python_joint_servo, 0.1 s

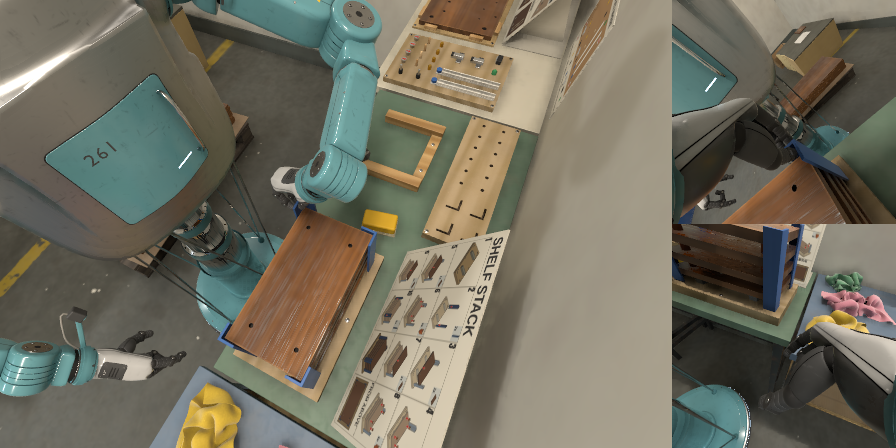R joints -37 48 -8 116 55 -31 15, 217 -251 54, -20 46 -87, 98 13 -15, 49, tips 15 4 124, 15 92 126, 6 43 72. L joints 65 32 -80 97 104 -99 -106, 310 136 206, -4 -2 -100, 99 13 -5, 1, tips 15 -38 124, 21 -54 125, 4 -54 126. Torso joints 441. Base. Camera 615 -79 808, -31 33 -89, 80 59 -6
right.servo_j([-0.647, 0.845, -0.132, 2.032, 0.965, -0.547, 0.260])
right.gripper.move(0.049)
right.move_thumb(0.015, 0.004, 0.124)
right.move_index(0.015, 0.092, 0.126)
right.move_middle(0.006, 0.043, 0.072)
left.servo_j([1.128, 0.557, -1.399, 1.700, 1.815, -1.735, -1.857])
left.gripper.move(0.001)
left.move_thumb(0.015, -0.038, 0.124)
left.move_index(0.021, -0.054, 0.125)
left.move_middle(0.004, -0.054, 0.126)
torso.move(0.441)
base.move(0.000, 0.000, 0.000)

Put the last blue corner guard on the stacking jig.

right.gripper.move(0.048)
right.move_thumb(0.015, 0.003, 0.124)
left.servo_j([1.126, 0.557, -1.399, 1.702, 1.813, -1.733, -1.854])
left.gripper.move(0.000)
left.move_thumb(0.015, -0.047, 0.121)
left.move_index(0.021, -0.048, 0.123)
left.move_middle(0.005, -0.050, 0.124)
